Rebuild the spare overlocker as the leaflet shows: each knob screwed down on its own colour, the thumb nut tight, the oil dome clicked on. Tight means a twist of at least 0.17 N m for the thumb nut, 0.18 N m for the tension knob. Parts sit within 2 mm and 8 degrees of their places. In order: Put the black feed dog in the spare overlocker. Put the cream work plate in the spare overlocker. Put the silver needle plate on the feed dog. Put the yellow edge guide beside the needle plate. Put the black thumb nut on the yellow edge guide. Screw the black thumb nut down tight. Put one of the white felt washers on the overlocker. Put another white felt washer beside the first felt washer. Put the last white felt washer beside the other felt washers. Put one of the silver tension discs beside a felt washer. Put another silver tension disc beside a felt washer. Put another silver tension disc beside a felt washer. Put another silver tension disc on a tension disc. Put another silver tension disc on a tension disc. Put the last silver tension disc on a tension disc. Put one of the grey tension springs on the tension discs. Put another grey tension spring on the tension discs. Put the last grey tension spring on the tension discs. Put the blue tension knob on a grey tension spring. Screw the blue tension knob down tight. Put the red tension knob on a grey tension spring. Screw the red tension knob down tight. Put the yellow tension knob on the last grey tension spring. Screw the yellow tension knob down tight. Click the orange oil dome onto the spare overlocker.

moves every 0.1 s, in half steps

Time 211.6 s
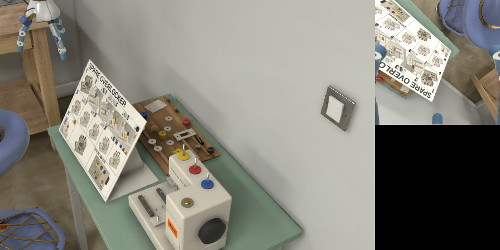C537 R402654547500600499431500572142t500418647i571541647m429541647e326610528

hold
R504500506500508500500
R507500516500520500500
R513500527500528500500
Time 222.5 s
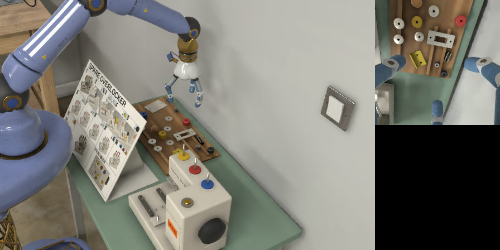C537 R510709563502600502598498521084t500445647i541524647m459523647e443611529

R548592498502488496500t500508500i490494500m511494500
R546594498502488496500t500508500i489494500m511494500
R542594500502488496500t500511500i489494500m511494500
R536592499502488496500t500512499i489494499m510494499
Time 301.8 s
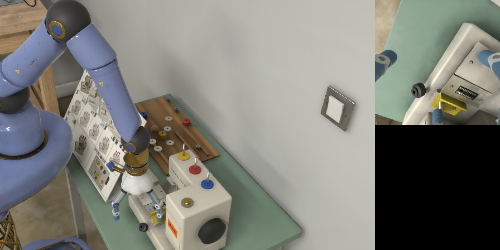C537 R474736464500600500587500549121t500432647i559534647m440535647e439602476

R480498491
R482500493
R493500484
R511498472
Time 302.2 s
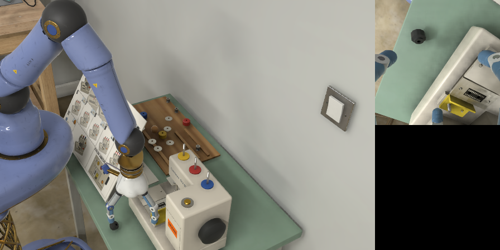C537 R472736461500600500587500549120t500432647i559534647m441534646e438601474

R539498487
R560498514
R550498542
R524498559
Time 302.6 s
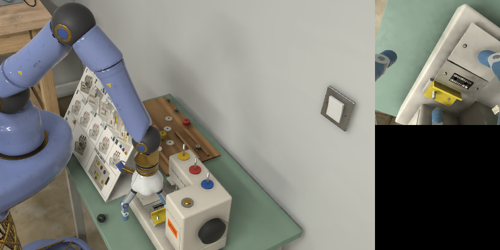C537 R482736465499600500587500549120t500432647i559534647m441534646e442604476

R486498546
R461500523
R468502499
R491500482
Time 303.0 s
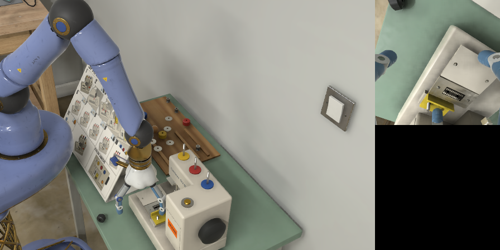C537 R477736469500600500587500549120t500432647i559534647m441534646e440601479

R497500476
R491500476
R485500477
R483502483
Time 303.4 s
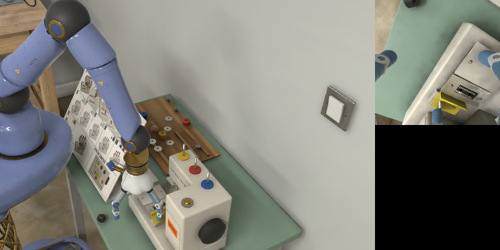C537 R474736464500600500587500549120t500432647i559534647m441534646e439601476

R480502491
R482500495
R493500484
R511500474
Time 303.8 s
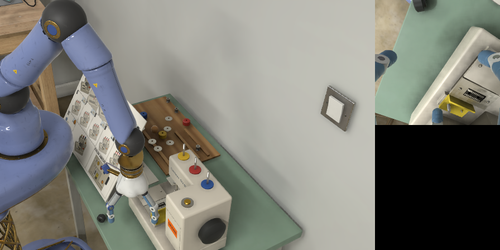C537 R472736461500600500587500549120t500432647i559534647m441534646e438601474

R537500487
R554500514
R542500542
R520500559
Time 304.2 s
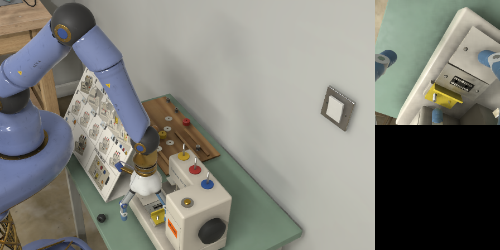C537 R481736466499600500587500549120t500432647i559534647m441534646e442604476

R486498546
R465498523
R474498499
R493500484
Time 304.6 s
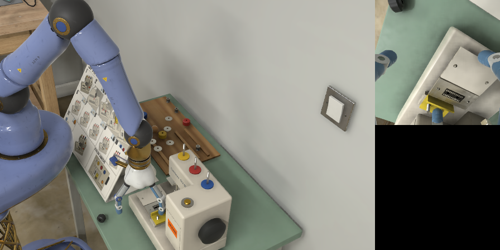C537 R476736469500600500587500549120t500432647i559534647m441534646e440601479

R499500476
R495500474
R487500477
R481500483
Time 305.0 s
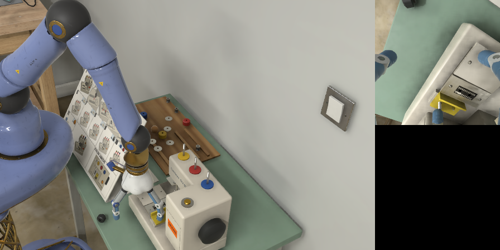C537 R474736464500600500587500549121t500432647i559534647m440535646e439602476

R476500491
R480500495
R493500484
R513502472
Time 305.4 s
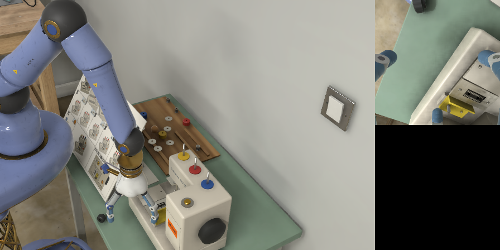C537 R472736461500600500587500549120t500432647i559534647m441534646e438601474

R539502487
R558502514
R546500544
R526498555
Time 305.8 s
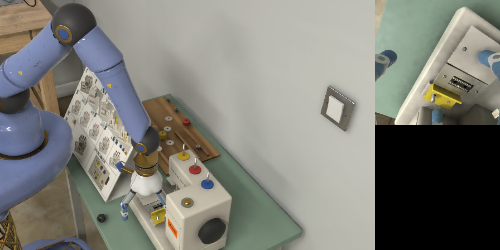C537 R481737466499600500587501549120t500432647i559534647m441534646e442604476

R511498536
R502500512
hold
hold
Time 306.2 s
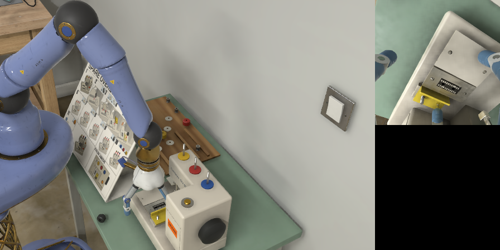C537 R482737469500600500587500549120t500432647i559534647m441534646e443604479

R478498507
R460496512
R472496499
R493498482
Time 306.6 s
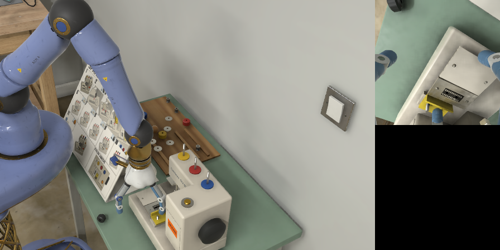C537 R477736469500600500587500549120t500432647i559534647m441534646e440601479

R499502474
R491502476
R485500479
R481498483
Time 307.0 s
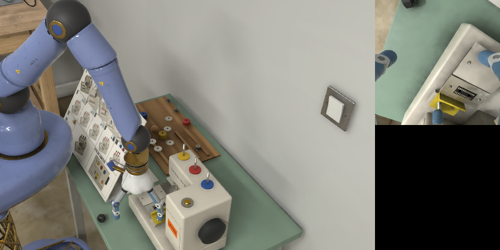C537 R474736464500600500587500549121t500432647i559534647m440535646e439602476

R478498489
R478500493
R491502482
R511500472
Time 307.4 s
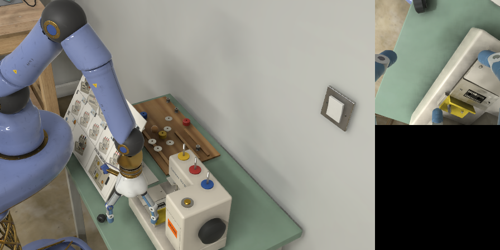C537 R472736461500600500587500549120t500432647i559534647m441534646e438601474

R539502487
R558502514
R546502544
R520500557500500500500
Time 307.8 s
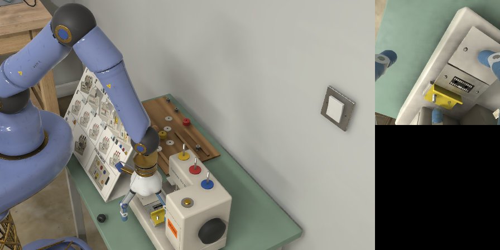C537 R481737466499600500587501549120t500432647i559534647m441534646e442604476

R486500546
R465500523
R474500499
R493498484
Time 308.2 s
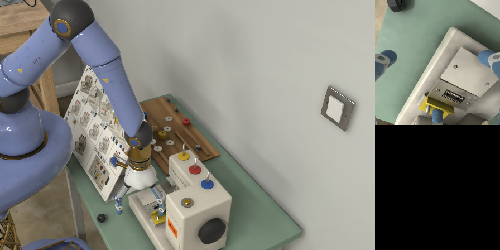C537 R476737469500600500587500549120t500432647i559534647m441534646e441602479

R499498478
R493498476
R487498477
R481498481
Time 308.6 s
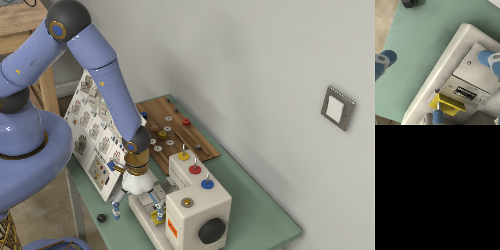C537 R474736464499600501587500549122t500432647i559534647m439536646e439602476

R478500489
R482500493
R495500482
R513498470
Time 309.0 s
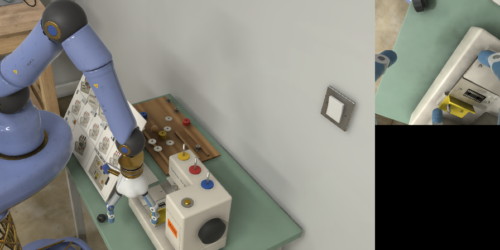C537 R472736461499600501587500549120t500432647i559534647m441534646e438601474

R537498485
R556498512
R547496540
R520496555
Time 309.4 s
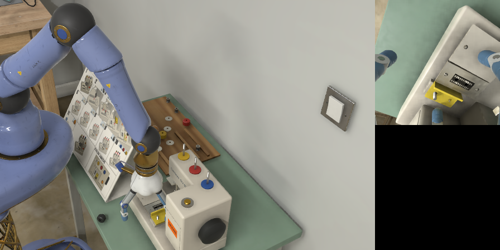C537 R481736465499600500587501549120t500432647i559534647m441534646e441604475

R486498544
R463500523
R470502499
R491502482
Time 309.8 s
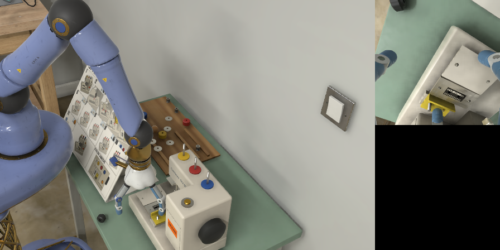C537 R476736469500600500587500549120t500432647i559534647m441534646e440601479

R497502476
R493500476
R487500479
R483502485
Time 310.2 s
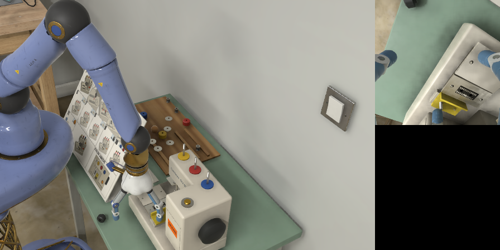C537 R474736464499600501587500549120t500432647i559534647m441534646e439602475

R480502493
R480500495
R493500486
R513500474
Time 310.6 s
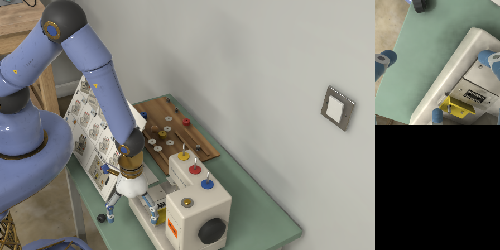C537 R472736461500600500587500549120t500432647i559534647m441534646e438601474

R538500489
R554498514
R542500542
R524502555
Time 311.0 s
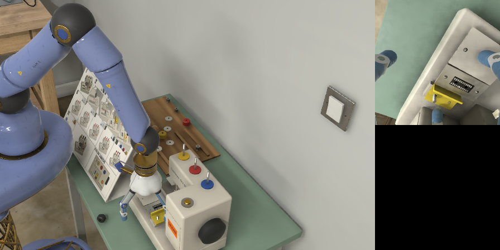C537 R481737466499600500587501549120t500432647i559534647m441534646e442604476

R511500538
R503500514
hold
hold
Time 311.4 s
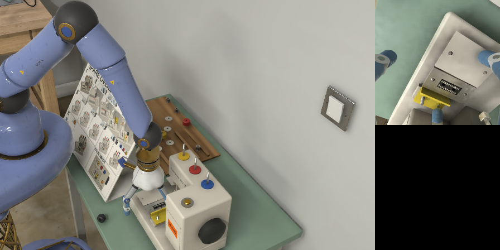C537 R482737469499600500587500549120t500432647i559534647m441534646e443604479

R474498505
R454498508
R468498497
R493500484
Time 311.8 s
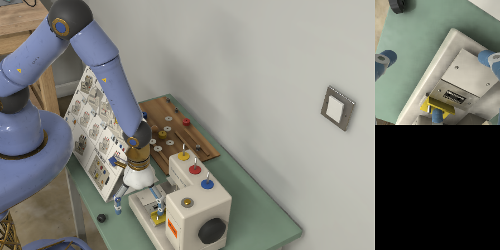C537 R476736469500600500587500549120t500432647i559534647m441534646e440602479

R501500476
R497498476
R487498479
R481500483m499497501
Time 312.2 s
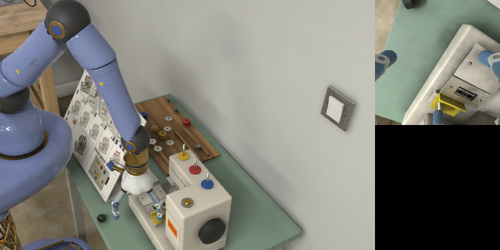C537 R474736464500600501587500549122t500432647i559534647m439536646e439602476

R478500489m502496501
R480500493
R493500482m501500500
R511500470
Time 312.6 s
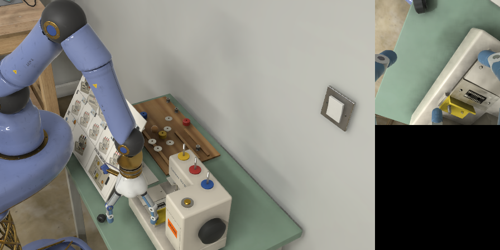C537 R471736461500600500587500549120t500432647i559534647m441534647e438601473

R539500487
R560498514
R548500542
R524500555
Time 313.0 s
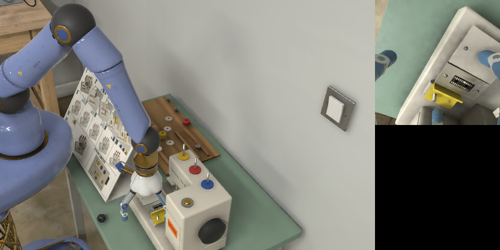C537 R481736466499600501587501549120t500432647i559534647m441534647e442604475

R490500544
R465502523
R472500501
R491500484
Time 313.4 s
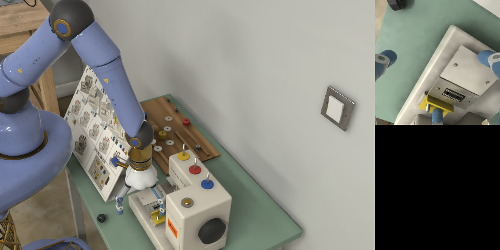C537 R477737469500600500587500549120t500432647i559534647m441534647e441602479

R497500476
R493498474
R487498479
R483498485
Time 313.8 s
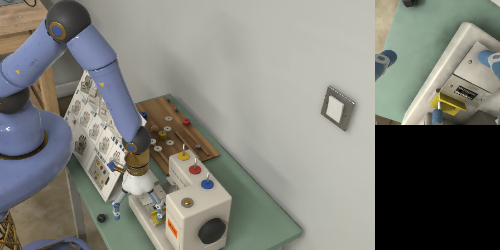C537 R475736464499600501587500549121t500432647i559534647m440535646e439602475

R478498491
R480498493
R493498480
R509498468
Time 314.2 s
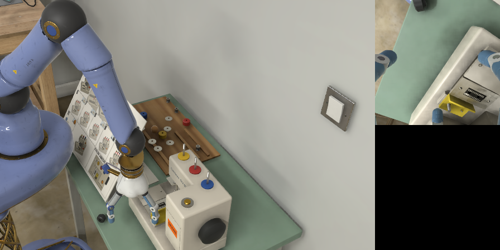C537 R472736461500600500587500549120t500432647i559534647m441534647e438601473

R535500485
R554502514
R544502542
R520502555
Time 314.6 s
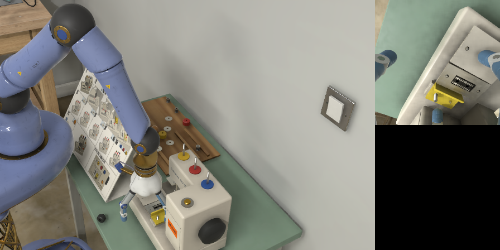C537 R481736465499600500587501549120t500432647i559534647m441534647e441604475

R486500544
R463500523
R472500499
R491500484
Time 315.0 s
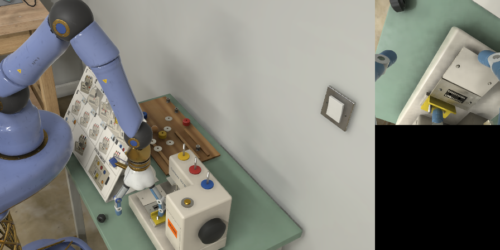C537 R476737468500600500587500549120t500432647i559534647m441534647e440602478

R499500478
R495500476
R487498479
R481498485
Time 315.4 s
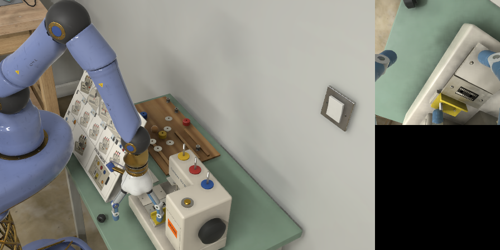C537 R474736464499600501587500549121t500432647i559534647m440535646e439602475

R478500491m501498501
R482500495m501499500
R493500484
R511502472
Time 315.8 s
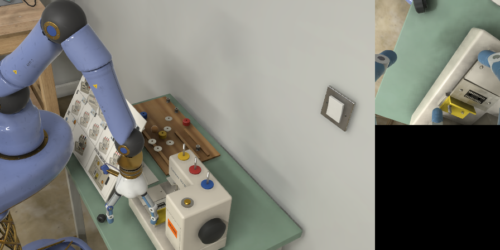C537 R471737461500600500587500549120t500432647i559534647m441533647e438601473

R539502487
R558500514
R546496542
R524492555
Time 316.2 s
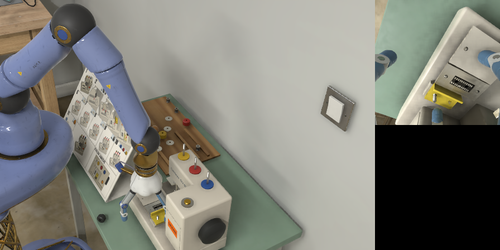C537 R481736466499600500587501549120t500432647i559534647m441534647e442604475

R509494538
hold
hold
hold
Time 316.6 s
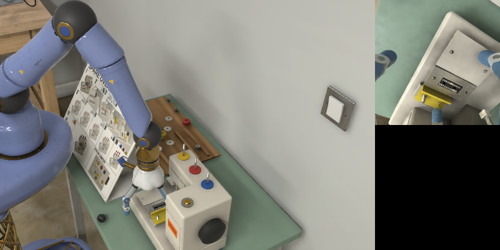C537 R482736469499600500587500549120t500432647i559534647m441534647e442603478

R476500507
R458500510
R470498497
R493498482
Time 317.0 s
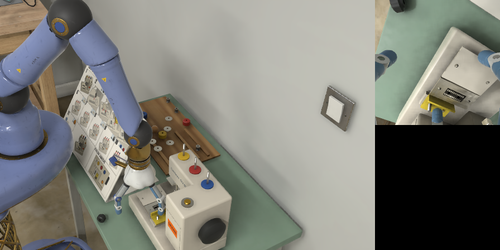C537 R476736469500600500587500549120t500432647i559534647m441534647e440601478

R501500476
R495500476
R487500479
R483500485
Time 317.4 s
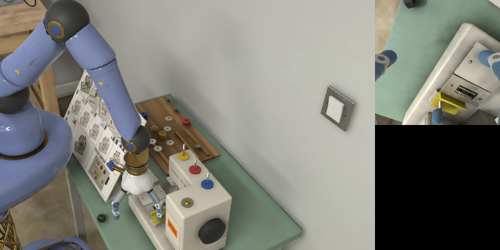C537 R474736464499600501587500549121t500432647i559534647m441534646e439601475

R480502493
R482502495
R493500484
R509500472
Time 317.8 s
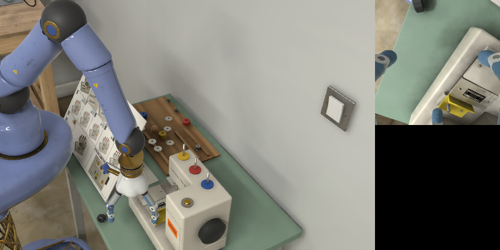C537 R472736461500600500587500549120t500432647i559534647m441534646e437601474

R539502487
R560502512
R547500540
R518498553
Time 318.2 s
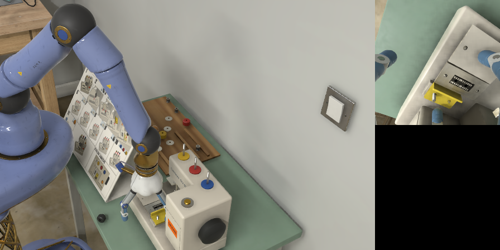C537 R481736465499600500587501549120t500432647i559534647m441534646e442604475

R484498541
R461498523
R472498499
R493500482
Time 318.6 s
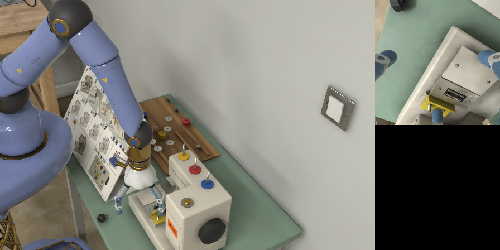C537 R476736469500600500587500549120t500432647i559534647m441534646e440602478

R499502474
R493500474
R485500479
R481500485
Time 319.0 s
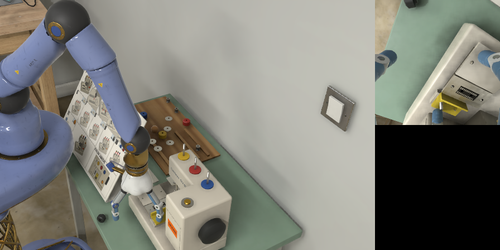C537 R474736464499600501587500549120t500432647i559534647m441534646e439602475

R478500493
R480500495
R491500484
R509498474
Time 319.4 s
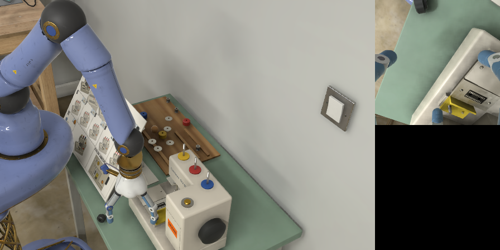C537 R471736461500600500587500549120t500432647i559534647m441534646e437601473

R538498489
R560498514
R550498544
R526500559
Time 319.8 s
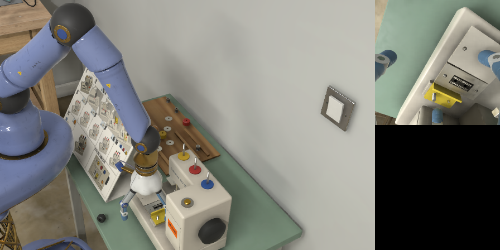C537 R481736466499600501587501549120t500432647i559534647m441534646e441604475

R490500546
R467500523
R472500499
R491500484
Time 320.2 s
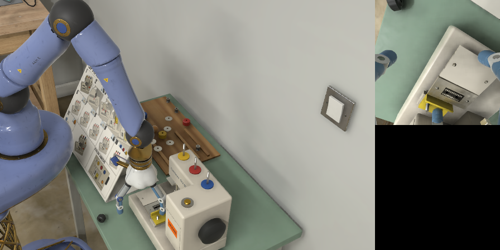C537 R477736469500600500587500549120t500432647i559534647m441534646e441602479

R495500476
R489502474
R485502477
R483500483
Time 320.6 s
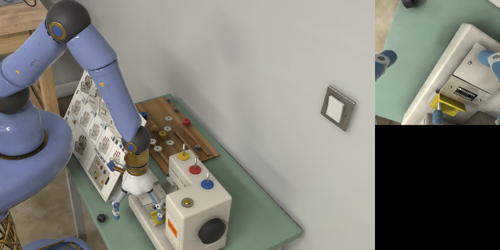C537 R474737464499600501587500549122t500432647i559534647m439535646e439602475

R480498489
R480498493
R491498482
R509500472
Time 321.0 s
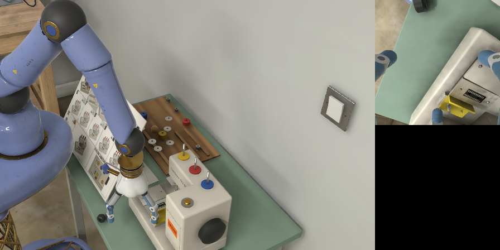C537 R472736461500600500587500549120t500432647i559534647m441534646e437601473

R537500487
R556500512
R547502540
R526502555
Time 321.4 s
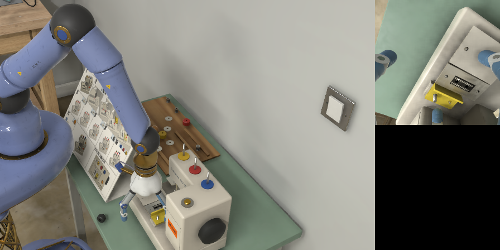C537 R481737465499600501587501549120t500432647i559534647m441534646e442604475

R511500538
hold
hold
R478500507
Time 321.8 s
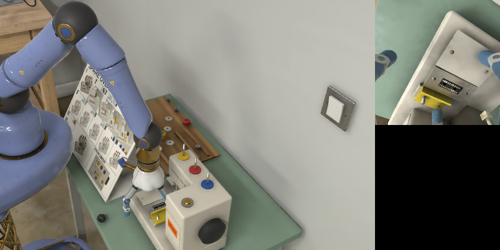C537 R481737469499600500587500549120t500432647i559534647m441534646e443604478

R460500512
R472496499
R493496480
R499500474
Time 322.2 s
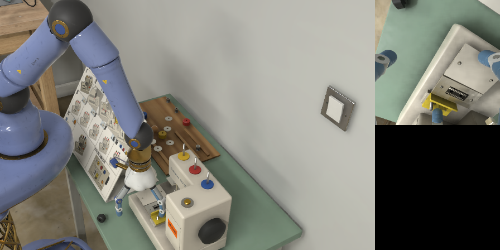C537 R477736467500600500587500549120t500432647i559534647m441534646e440602477

R493502476
R485500479
R481500483
R478500491
